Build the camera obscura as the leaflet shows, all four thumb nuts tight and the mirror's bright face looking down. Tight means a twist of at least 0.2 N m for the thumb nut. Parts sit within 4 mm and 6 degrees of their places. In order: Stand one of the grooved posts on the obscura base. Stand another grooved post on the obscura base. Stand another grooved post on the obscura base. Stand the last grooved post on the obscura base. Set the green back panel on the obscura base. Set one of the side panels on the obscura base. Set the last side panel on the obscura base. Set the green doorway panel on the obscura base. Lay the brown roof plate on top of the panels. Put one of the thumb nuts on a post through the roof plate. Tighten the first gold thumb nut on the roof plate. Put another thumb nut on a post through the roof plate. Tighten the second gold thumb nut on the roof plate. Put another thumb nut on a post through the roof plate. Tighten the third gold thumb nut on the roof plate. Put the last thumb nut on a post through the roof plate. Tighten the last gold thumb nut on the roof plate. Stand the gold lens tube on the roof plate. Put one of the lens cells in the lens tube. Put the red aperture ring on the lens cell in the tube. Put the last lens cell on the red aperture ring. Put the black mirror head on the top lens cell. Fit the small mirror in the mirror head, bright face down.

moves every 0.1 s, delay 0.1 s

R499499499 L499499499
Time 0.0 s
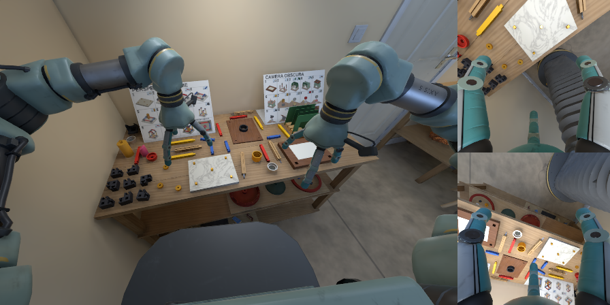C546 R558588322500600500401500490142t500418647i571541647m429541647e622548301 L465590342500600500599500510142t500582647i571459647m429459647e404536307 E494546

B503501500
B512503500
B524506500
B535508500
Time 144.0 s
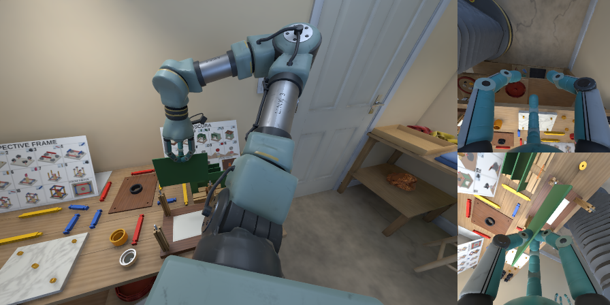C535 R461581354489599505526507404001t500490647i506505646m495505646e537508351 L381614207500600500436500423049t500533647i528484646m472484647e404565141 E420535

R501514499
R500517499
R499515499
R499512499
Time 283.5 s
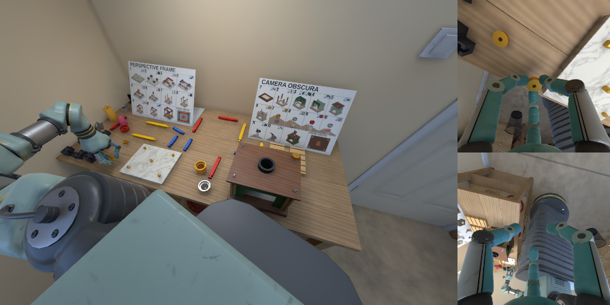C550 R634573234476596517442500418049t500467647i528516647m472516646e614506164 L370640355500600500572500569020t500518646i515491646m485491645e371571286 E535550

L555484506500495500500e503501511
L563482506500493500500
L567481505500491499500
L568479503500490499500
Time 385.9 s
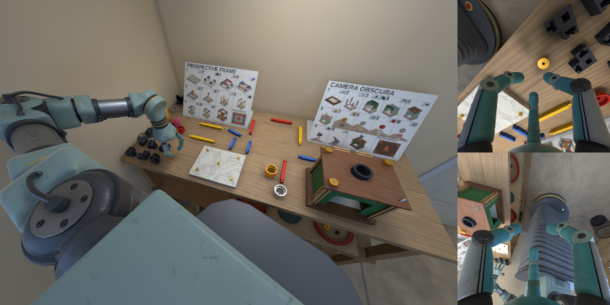C550 R633574234476596517442500418049t500467647i528516647m472516646e613506164 L435637365501600499410502544038t500527647i523486647m477487647e385559320 E535550

L485507502500488501500e498505495
L493503501501494501500
hold
hold
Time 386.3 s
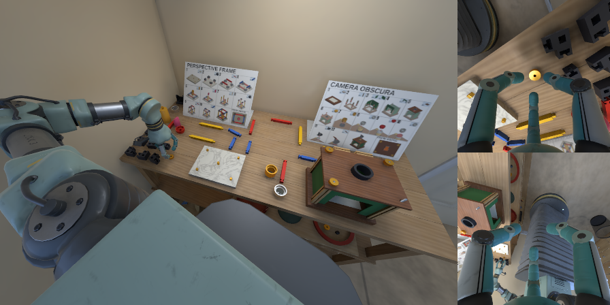C550 R633574234476596517442500418049t500467647i528516647m472516646e613506164 L430640366500600500405500530038t500527647i523486647m477487647e383560317 E535550

L500499499500500500500
hold
hold
L501506500
L501513501
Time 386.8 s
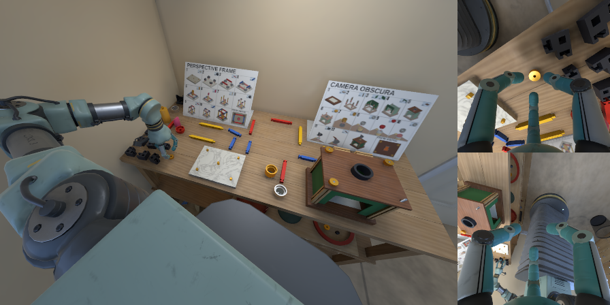C550 R633574234476596517442500418049t500467647i528516647m472516646e613506164 L430640365500600500405500530038t500527647i523486647m477487647e383560317 E535550

L501520501
L500522501
L500519500
L500515500
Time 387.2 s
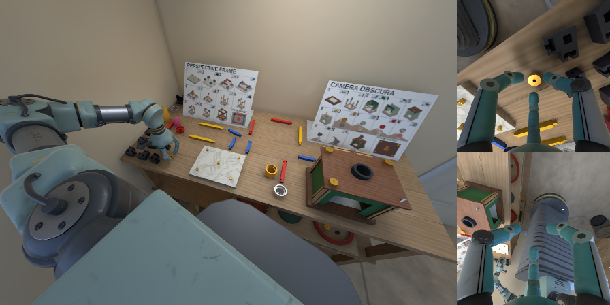C550 R633574234476596517442500418049t500467647i528516647m472516646e613506164 L430647366500600500405500530038t500527647i523486647m477487647e385560319 E535550

L500509499
L500505499
hold
hold
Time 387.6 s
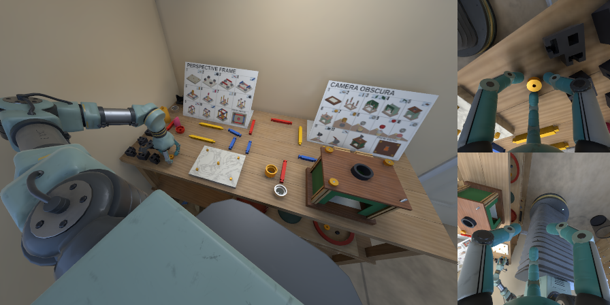C550 R633574234476596517442500418049t500467647i528516647m472516646e613506163 L430650366500600500405500530038t500527647i523486647m477487647e386560321 E535550

hold
Lt500496500i496503500m504502500
Lt500491500i493505500m507504500
Lt500496499i495503498m505503498
Lt500498500i497502500m502502500
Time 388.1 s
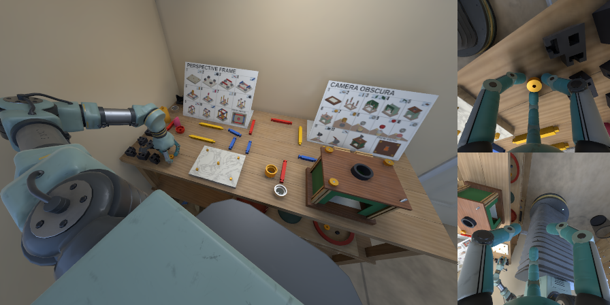C550 R633574234476596517442500418049t500467647i528516647m472516646e613506164 L430650366500600500405500530031t500523647i521488647m480488647e386560321 E535550

Lt500495500i496502500m504502500
Lt500496501m503502501
Lt500496500m504502500
Lt500497498i496502498m504503498
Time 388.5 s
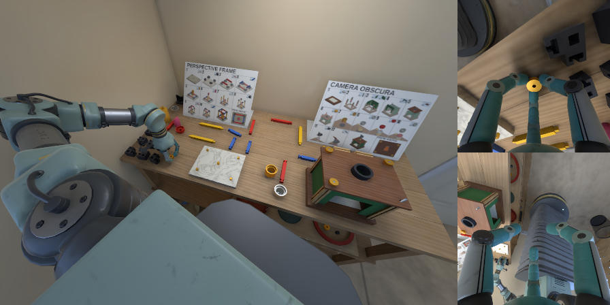C550 R633574234476596517442500418049t500467647i528516647m472516646e613506164 L430650366500600500405500530022t500519647i516491647m483490647e386560321 E535550

Lt500494496i491505495m509505495
Lt500491495i488507493m512507493
hold
L500495499
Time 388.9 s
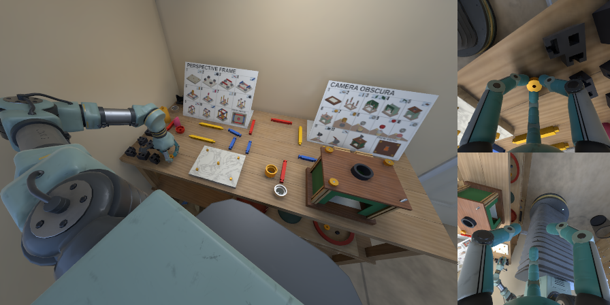C550 R633574234476596517442500418049t500467647i528516647m472516646e613506163 L430650366500600500405500530020t500518646i515492646m484491646e386560321 E535550

L500491499
L500484499
L500478500
L500474500
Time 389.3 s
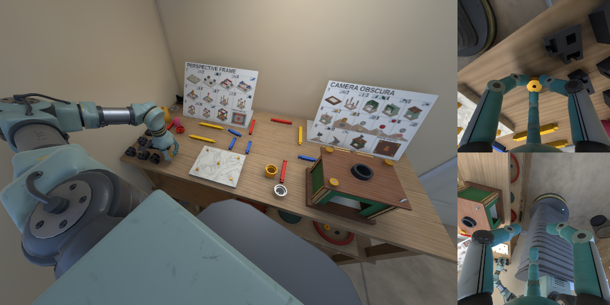C550 R633574234476596517442500418049t500467647i528516647m472516646e613506163 L430648366500600500405500530020t500518646i515492646m484491646e386560320 E535550

L500474500
L500481500
hold
hold
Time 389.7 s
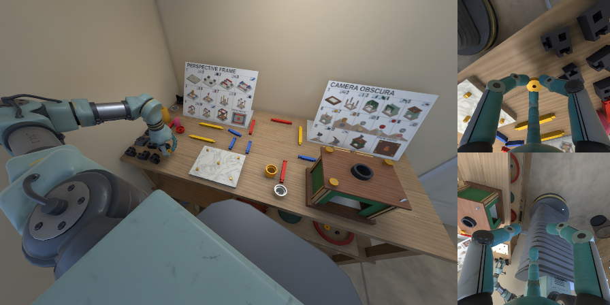C550 R633574234476596517442500418049t500467647i528516647m472516646e613506164 L430641366500600500405500530020t500518646i515492646m484491646e384559318 E535550

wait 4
L501499499
Li490505495m510508494
hold
hold
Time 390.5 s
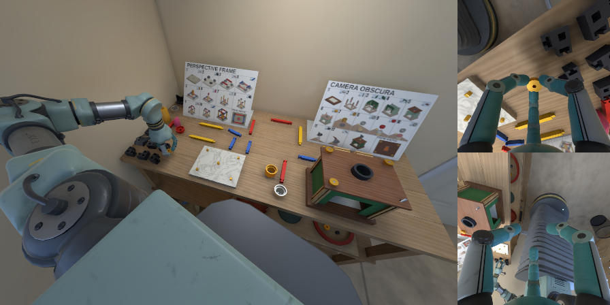C550 R633574234476596517442500418049t500467647i528516647m472516646e613506164 L430640367500600500405500530020t500518646i515492646m484491646e384559318 E535550

hold
L501490499
L505479499501500501500
L515462499502500503500
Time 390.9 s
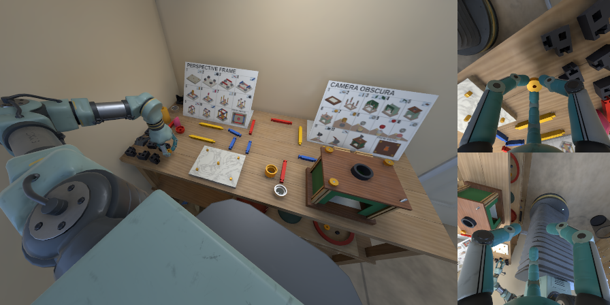C550 R633574234476596517442500418049t500467647i528516647m472516646e613506164 L431640366500600500405500530020t500518646i515492646m484492646e384559318 E535550

L527451499503499506500
L542446500504498508500
L552449500505498510500
L560454501505498511500m512507494
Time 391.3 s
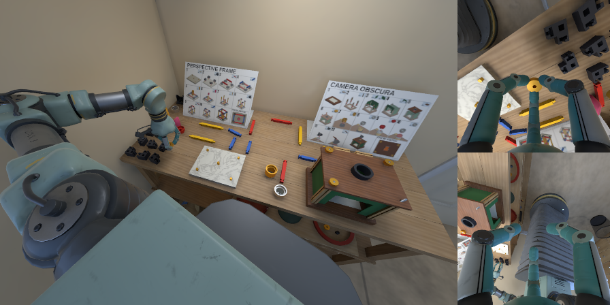C550 R633574234476596517442500418049t500467647i528516647m472516646e614506164 L438627367495600502405495529020t500518646i515492646m484492646e386558321 E535550

L562459501505498511500
L555466501504498509500
L544474500504498506500
L527484499
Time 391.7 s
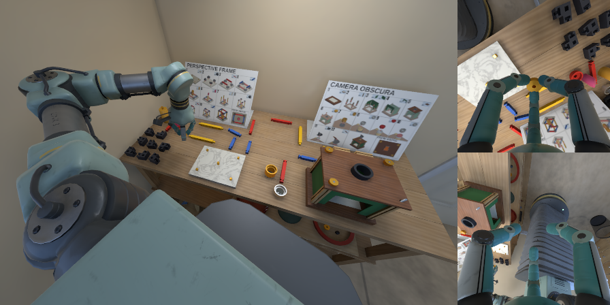C550 R633574234476596517442500418049t500467647i528516647m472516646e613506163 L454614367484599507405483527019t500518646i515493646m483491646e401552336 E535550

hold
L503497499i490502496m513507493
hold
hold
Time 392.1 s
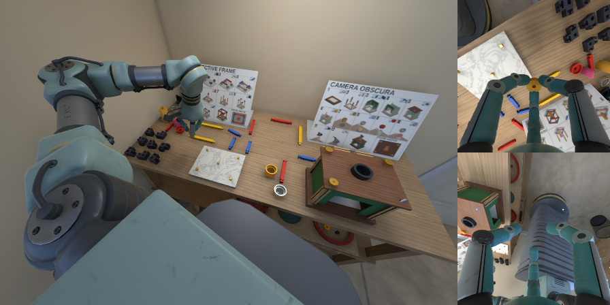C550 R633574234476596517442500418049t500467647i528516647m472516646e613506163 L463609367480598510406478525019t500518646i515493646m483491646e407549341 E535550

hold
hold
hold
B500500493
B499499482
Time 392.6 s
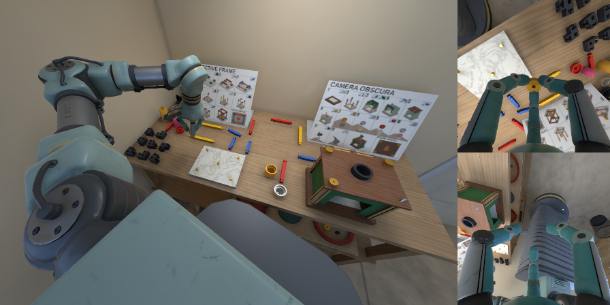C550 R633574234476596517442500418049t500467647i528516647m472516646e613506163 L463609368481598510406479525019t500517646i515492646m483491646e407549341 E535550

B498498468
L500498498500500501500 B498496456
Lt500493497i489502496 B497496444
B497495434
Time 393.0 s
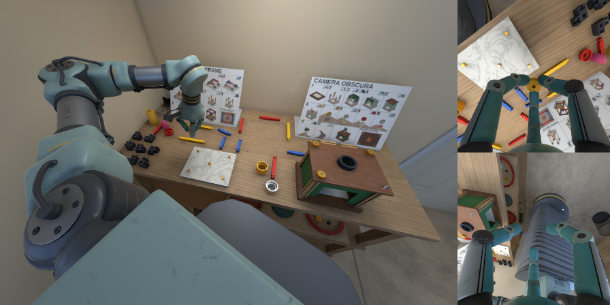C551 R633573234477596517442500418049t500467647i528516647m472516646e614506165 L463609367480598510406479525019t500517646i515492646m483491646e405549339 E535550

B496495426
B496494421
B495494418
B496494418
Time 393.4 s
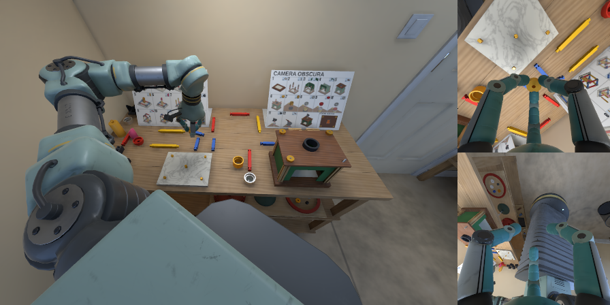C551 R633574234476596517442500418049t500467647i528516647m472516646e615506167 L463609367480597509406478525019t500517646i515492646m483491646e404549339 E535550

B496495420
B496495425
B496495432
B497496442
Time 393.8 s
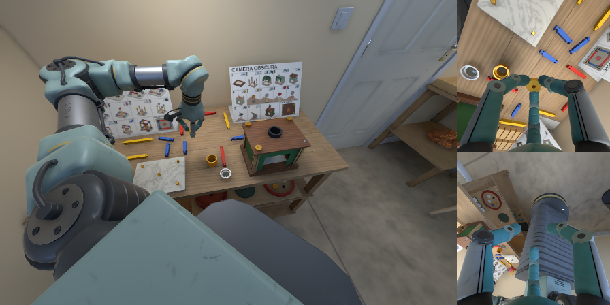C550 R633574234476596517442500418049t500467647i528516647m472516646e614506166 L463609367480597509406478525019t500517646i515492646m483491646e404549339 E535550

B498497453
B498498465
B499498478
hold
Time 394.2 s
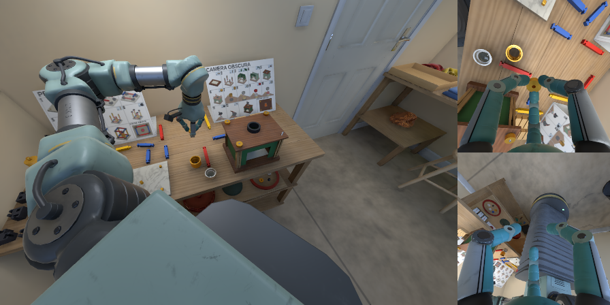C550 R633574234476596517442500418049t500467647i528516647m472516646e613506164 L463609368480597510406478525019t500517646i515492646m483491646e406549341 E535550

hold
hold
hold
hold
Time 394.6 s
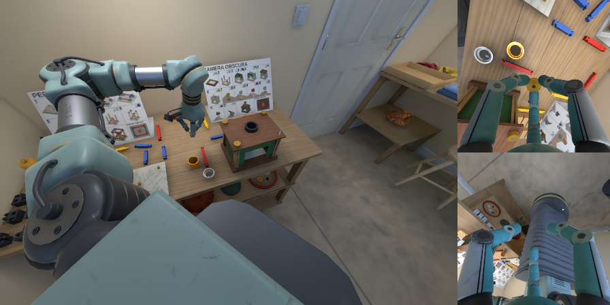C550 R633574234476596517442500418049t500467647i528516647m472516646e613506163 L463609367480597509406478525019t500517646i515492646m483491646e408549341 E535550

hold
hold
E504498
E522492
E546484
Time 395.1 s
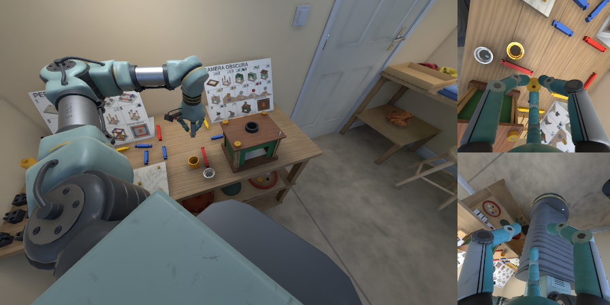C550 R633574233476596517442500419049t500467647i528516647m472516646e613506163 L464609368480597510406478526019t500517646i515492646m483491646e408549342 E535550

Lt499494497i489501495m514507492 E562479
E556481
hold
hold
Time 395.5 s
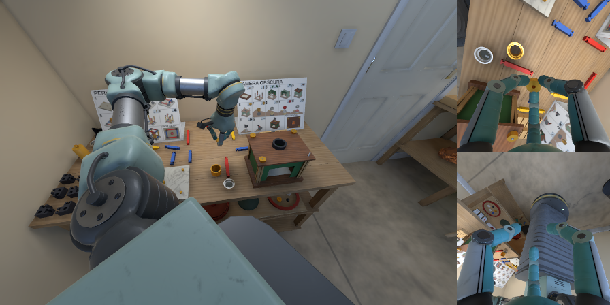C546 R631575204481596521426500433049t500467647i528516647m472516646e595507139 L494611372482597514414478545019t500517645i514491646m483491646e434551359 E548546

hold
hold
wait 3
L510495496t499495498i490502496m515506493
L523492492
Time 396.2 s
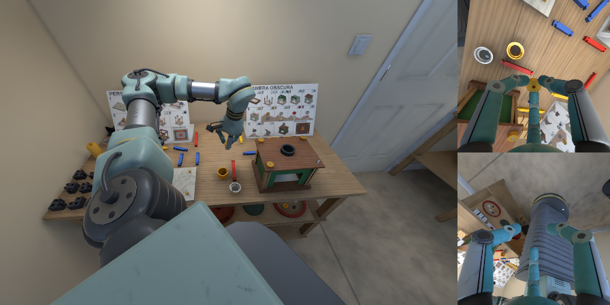C545 R630575199481596522423500436049t500467647i528516647m472516646e592507136 L499611372483597514415478549019t500517645i514491646m483491646e439551361 E550545

L541487486501499500500
L554484482
L562483479501498499500
L564483478
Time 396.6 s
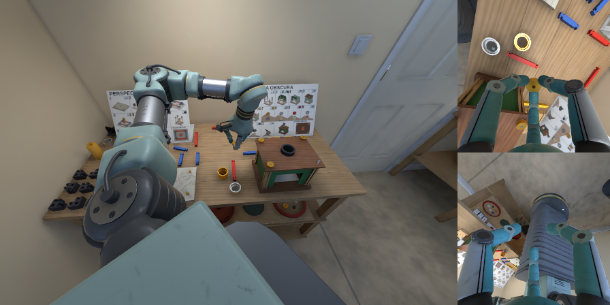C545 R630575199481596522423500436049t500467647i528516647m472516646e592507136 L508609370483597515415478548020t500517645i515491646m483490646e450548364 E550545

L563484478500498498500
L561485478500498498500
L560486479499498497500
L559488480499498496500
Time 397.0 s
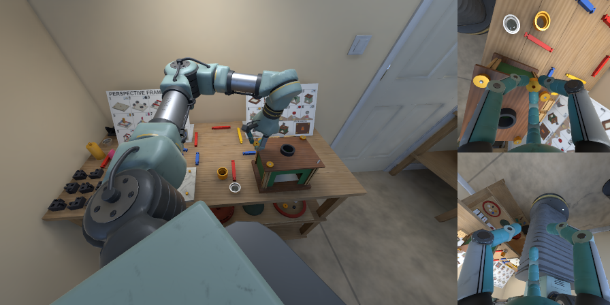C545 R629575199481596522423500436049t500467647i528516647m472516646e591507136 L528604363483597515414478546020t500517645i515491646m483490646e470545365 E550545

L560490481497498495500
L561492482497498495500
L563494482495498494500
L565495482495498493500
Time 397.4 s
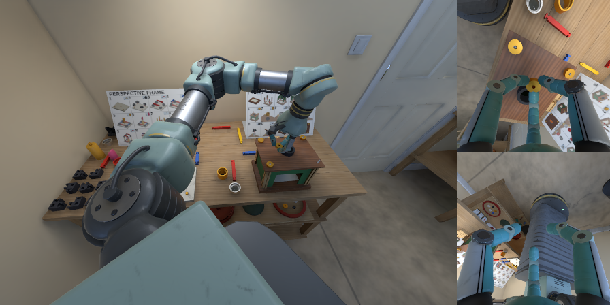C545 R629575199481596522423500436049t500467647i528516647m472516646e591507136 L550600356487598512412483544020t500517645i514491646m483490646e489544363 E550545

L567496483493498492500
L568498485493498492500
L562505487493498493500
L551512490494498494500
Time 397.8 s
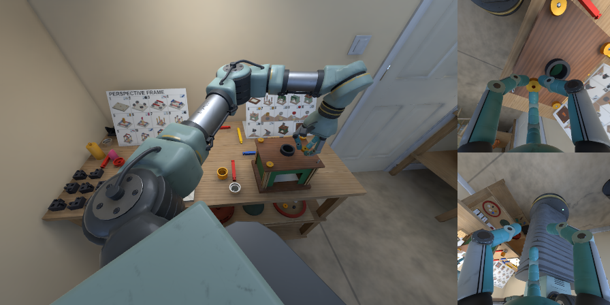C545 R629575199481596522423500436049t500467647i528516647m472516646e591507136 L572599350494600505410492543020t500517645i514491646m483490646e506546358 E550545

L532515494
L515513498
L503509499500500498500
L499505500
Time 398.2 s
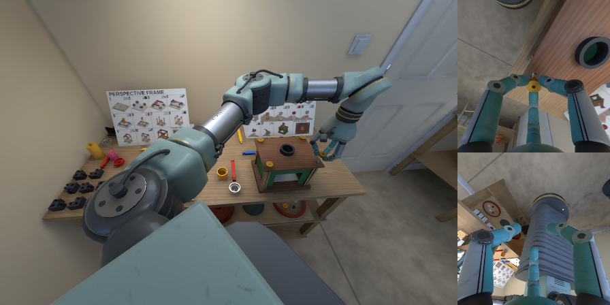C545 R629576199481596522423500436049t500467647i528516647m472516646e591507136 L586603347498600500409499542020t500517645i514491646m484490646e516550353 E550545

hold
hold
hold
hold
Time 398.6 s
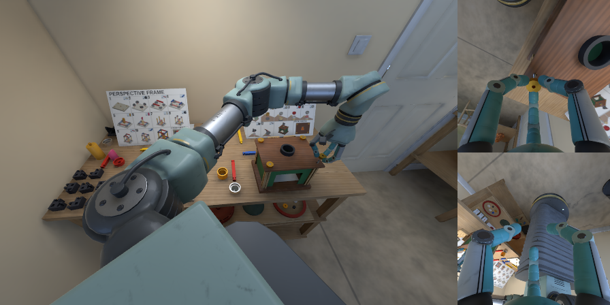C545 R629575199481596522423500436049t500467647i528516647m472516646e591507136 L586605347500600500409500542020t500517645i514491646m484490646e516551353 E550545

hold
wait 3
L497499500t499495498m515508492
hold
hold
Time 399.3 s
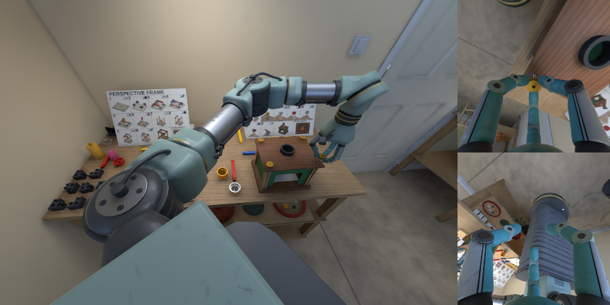C545 R629575199481596522423500436049t500467647i528516647m472516646e591507136 L586605347500600500409500542020t500517645i514491646m483490646e516551353 E550545

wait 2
L497500501
L497503501
L497505501
L497507500
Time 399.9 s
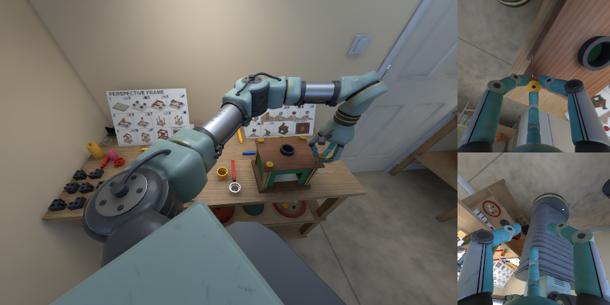C545 R629575199481596522423500436049t500467647i528516647m472516646e591507136 L586605347500600500409500542020t500517645i514491646m483490646e515552353 E550545

L498508500
L498508500
L498506500
L498503500
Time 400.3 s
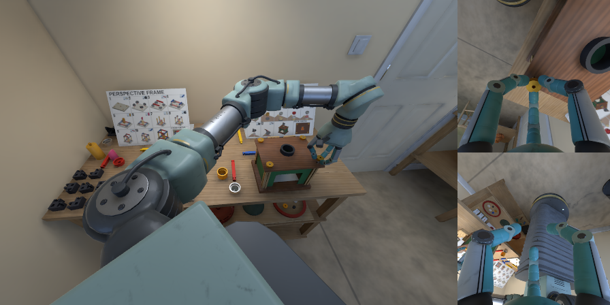C545 R629575199481596522423500436049t500467647i528516647m472516646e591507136 L586608348500600500409500542020t500517646i514491646m483490646e515554354 E550545

hold
hold
L498502500
L499505500500504500500
L499505501500524500500
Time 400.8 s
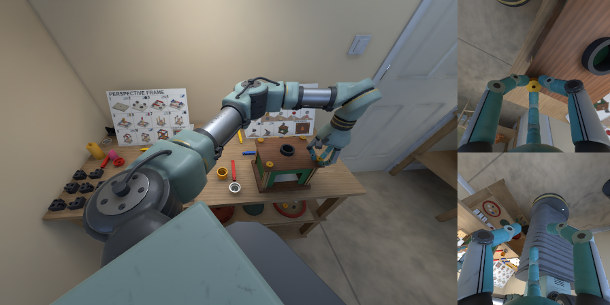C545 R629575199481596522423500436049t500467647i528516647m472516646e591507136 L586609348500600500409500542020t500517646i514491646m483490646e515554354 E550545

L499502501500547500500
L499500501500566500500
L499500501500574500500
L499500501500577500500
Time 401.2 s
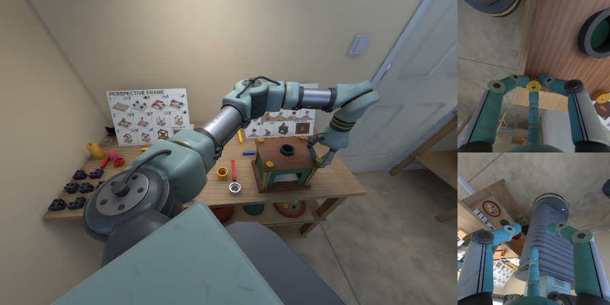C545 R629575199481596522423500436049t500467647i528516647m472516646e591507136 L586611348500600500432500574020t500517646i514491646m483491646e515553354 E550545

L499500500500577500500
L498500500500577500500
L498500500500577500500
L498500500500577500500
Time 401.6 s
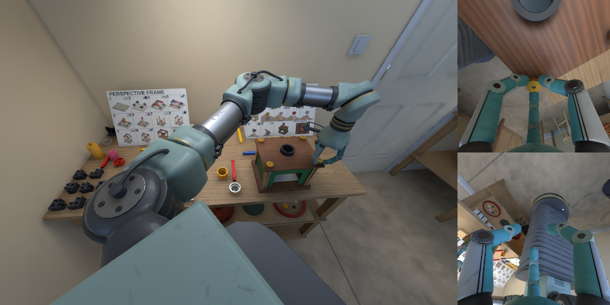C545 R629575199481596522423500436049t500467647i528516647m472516646e591507136 L586611348500600500511500599020t500517646i514491646m483491646e515549353 E550545

L498500500499577500500
L498500499499577500500
L498500499499578500500
L498500499500578500500
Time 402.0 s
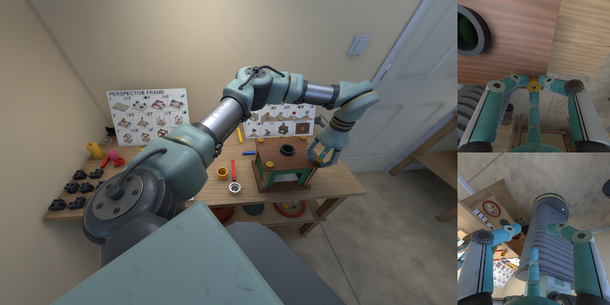C545 R629575199481596522423500436049t500467647i528516647m472516646e591507136 L586611348500600500582500557020t500518646i514491646m483491646e515546353 E550545

L498500499500578500500
L498500499500577500500
L498500500500577500500
L498500500499577500500t499495498m515505492
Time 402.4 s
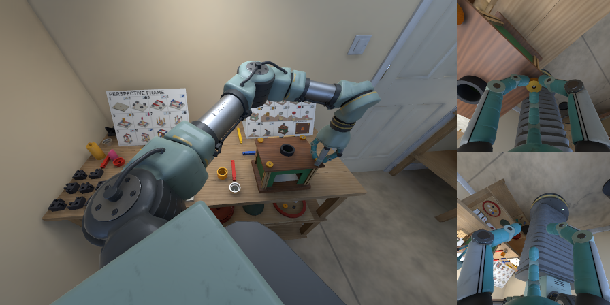C545 R629575199481596522423500436049t500467647i528516647m472516646e591507136 L586611348500600500599500484020t500518646i514491646m483491646e516543352 E550545

L497500500499577500500
L497500500499577500500
L497500500500577500500
L498500500500577500500
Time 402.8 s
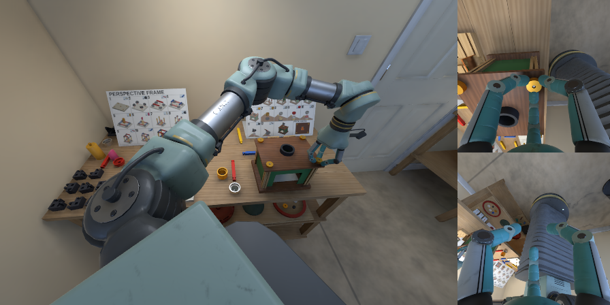C545 R629575199481596522423500436049t500467647i528516647m472516646e591507136 L586611348500600500553500415020t500518646i515491646m484491645e516541352 E550545

L498500500500577500500
L498500500500577500500
L498500501500574500500t499496498i492502497m511505495
L498500501500554500500t500499499i497501499m504502498
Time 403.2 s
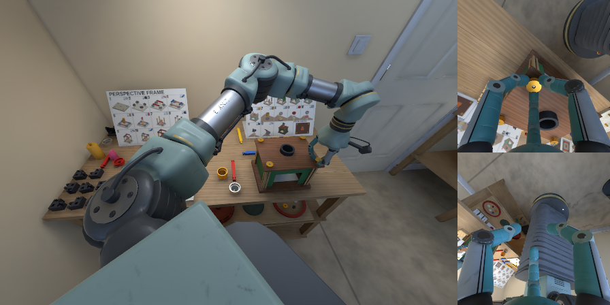C545 R629575199481596522423500436049t500467647i528516647m472516646e591507136 L586611348500600500460500408020t500518646i515491646m484491645e516539351 E550545

Lt500501500i501500500m499500500
L498499501500511500500t500502500i502499500m498499500
Lt500503500i503498500m498498500
L498499500t500503500m498498500
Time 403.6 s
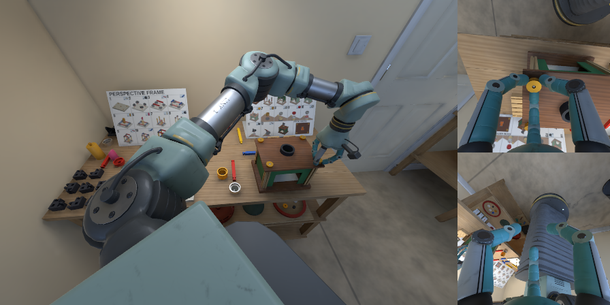C545 R629575199481596522423500436049t500467647i528516647m472516646e591507136 L586611348500600500423500437023t500519646i516491646m482491646e516538351 E550545

Lm499499500
Li502498500
L499498499500496500500t500502500i502498500m499499500
L499498500500475500500t500502501i502499501m499499501
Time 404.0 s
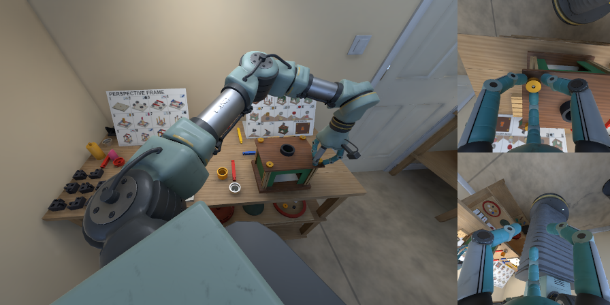C545 R629575199481596522423500436049t500467647i528516647m472516646e591507136 L586611348500600500422500437028t500522646i519489646m481489646e516538351 E550545

L499497500500451500500
L499498500500431500500m499499501
L499498500500423500500i501500500
L499498500500420500500
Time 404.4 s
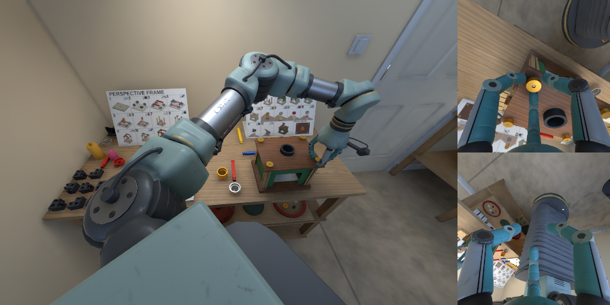C545 R629575199481596522423500436049t500467647i528516647m472516646e591507136 L586611348500600500454500411032t500524647i521488647m479488646e516539351 E550545

L498499500500420500500e500510502
L498499500500420500500
L497499500500420500500
L498499500501420500500
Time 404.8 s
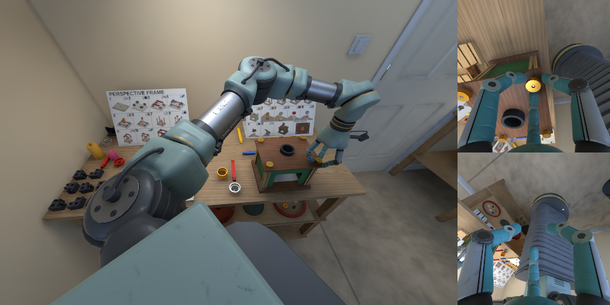C545 R629575199481596522423500436049t500467647i528516647m472516646e591507136 L586611348500600500540500408032t500524647i521488647m479488647e516541352 E550545

L498499500501420500500
L498499500501420500500
L498499500500419500500
L499498500500419500500
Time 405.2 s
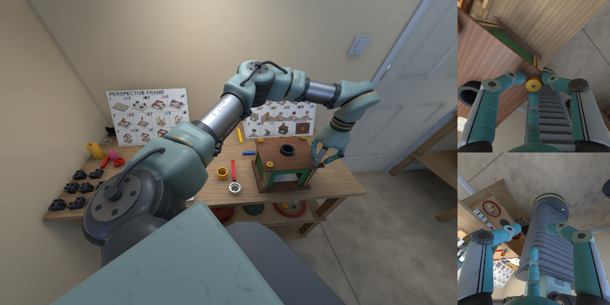C545 R629576199481596522423500436049t500467647i528516647m472516646e591507136 L586611348500600500599500485033t500524647i521488647m479488647e516543352 E550545

L499498500500419500500
L499499500500420500500
L498500500500420500500
L498500500500420500500
